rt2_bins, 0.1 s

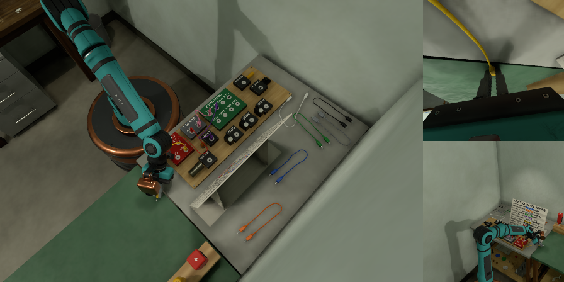R 687 -74 6, 42 -45 -79, 73 68 0, 11. Camera 1059 23 1019, -39 18 -90, 55 84 -7

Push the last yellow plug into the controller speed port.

0 132 125 128 128 128 132 255
